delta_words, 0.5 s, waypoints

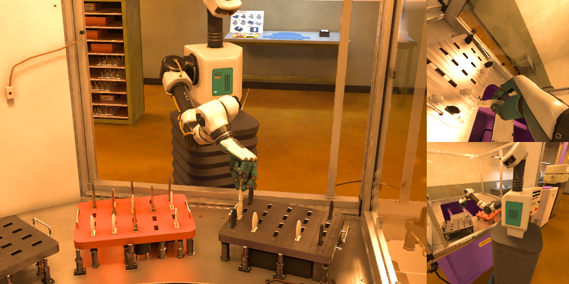R 80 629 1332, -7 95 -29, 94 -3 -33, 1, tips 16 39 124, 23 55 125, 7 56 126, -10 43 56, -22 42 51. Base. Camera 879, 0 35 94, 100 0 0

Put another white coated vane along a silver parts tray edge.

R right 101 down 40 near 3 cw 14 close 1t500514495i499492497m500495498r500499500l501499501
